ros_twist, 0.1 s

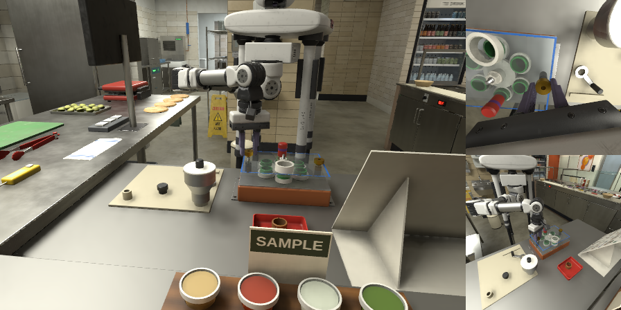R 676 78 122, 0 0 -100, 56 -83 0, 28. Base. Camera 1449 338 418, -87 -35 -36, -38 93 1

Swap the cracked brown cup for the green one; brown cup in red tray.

twist: {linear: {x: -0.009, y: -0.003, z: -0.011}, angular: {x: 0.00, y: 0.00, z: 0.00}}
gripper: {position: 0.018}
cmd_vel: {linear: {x: 0.000, y: 0.000}, angular: {z: 0.00}}
